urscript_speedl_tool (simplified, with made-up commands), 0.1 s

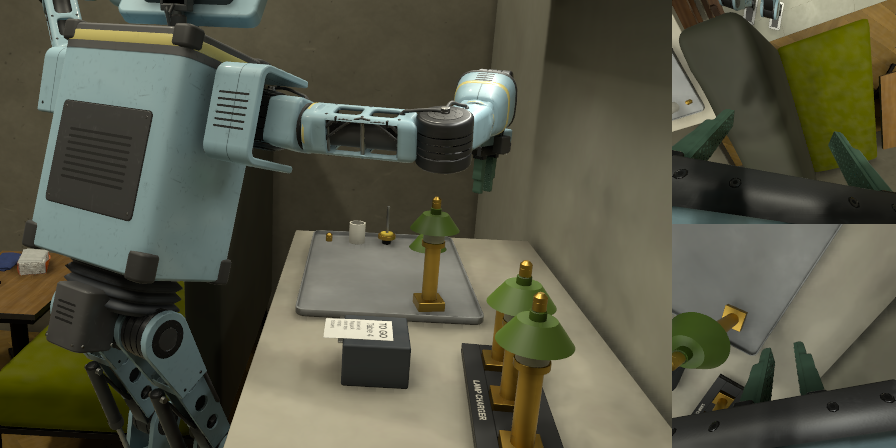R 324 315 1408, -1 100 0, 72 1 70, 24. L -376 169 1794, 0 100 0, -84 0 54, 110. Base. Camera 1382, 1 28 96, 100 -4 0

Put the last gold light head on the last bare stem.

right: speedl(in_tool([0.134, 0.073, 0.069, 0.10, 0.20, -0.32]), a=5)
right: rq_move(200)
left: speedl(in_tool([0.000, 0.000, 0.000, 0.00, 0.00, 0.00]), a=5)
left: rq_move(0)
set_base([0.000, 0.000, 0.00])
